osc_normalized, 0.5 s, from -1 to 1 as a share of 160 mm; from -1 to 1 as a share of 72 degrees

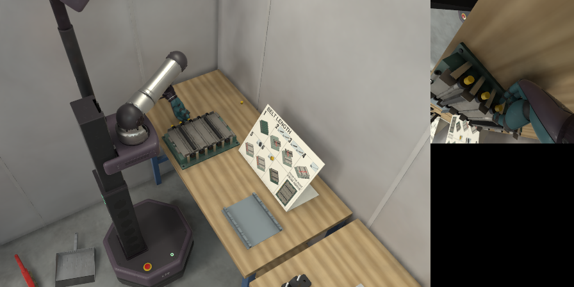R 402 181 55, 31 -95 -1, 0 1 -100, 12, tips 15 28 125, 16 65 126, 7 43 71, -9 41 63, -21 40 57. Base. Camera -173 -1131 1488, 32 57 -75, 87 -49 1

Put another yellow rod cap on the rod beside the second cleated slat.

[0.029, 0.117, 0.037, 0.021, -0.003, -0.007, 0.69, 0.000, 0.000, 0.000, 0.000, 0.000, 0.000, -0.006, 0.000, 0.009, -0.001, -0.007, 0.010, -0.002, -0.006, 0.012, 0.000, 0.000, 0.000]
